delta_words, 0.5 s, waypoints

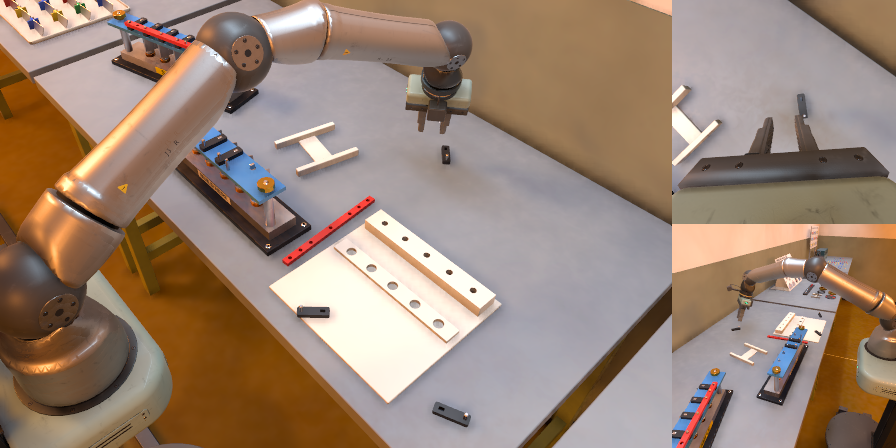R 183 690 932, 3 94 33, 99 2 -15, 30. Camera 782, 0 72 70, 100 1 0

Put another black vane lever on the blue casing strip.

R right 39 down 30 away 9 tipaway 2 ccw 4 tipright 1
